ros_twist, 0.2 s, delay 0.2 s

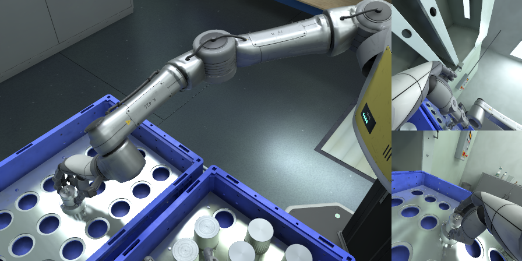R 859 -15 96, 35 11 -93, 74 -64 20, 32, tips 15 26 134, 25 75 136, 6 73 135, -11 68 132. L 588 269 310, 34 -94 3, -85 -32 -42, 104, tips 9 10 133, 25 -112 135, 7 -113 135, -11 -113 131. Camera 591 510 883, -6 -67 -74, -100 8 1

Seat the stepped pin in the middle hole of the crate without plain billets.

right_twist: {linear: {x: 0.001, y: 0.000, z: 0.004}, angular: {x: 0.00, y: 0.00, z: 0.00}}
right_gripper: {position: 0.020}
right_thumb: {thumb_x: -0.015, thumb_y: -0.136, thumb_z: 0.040}
right_index: {index_x: 0.010, index_y: 0.091, index_z: 0.025}
right_middle: {middle_x: 0.000, middle_y: 0.045, middle_z: 0.015}
right_ring: {ring_x: 0.000, ring_y: 0.000, ring_z: 0.000}
left_twist: {linear: {x: 0.000, y: 0.000, z: 0.000}, angular: {x: 0.00, y: 0.00, z: 0.00}}
left_gripper: {position: 0.104}
left_thumb: {thumb_x: 0.000, thumb_y: 0.000, thumb_z: 0.000}
left_index: {index_x: 0.000, index_y: 0.000, index_z: 0.000}
left_middle: {middle_x: 0.000, middle_y: 0.000, middle_z: 0.000}
left_ring: {ring_x: 0.000, ring_y: 0.000, ring_z: 0.000}
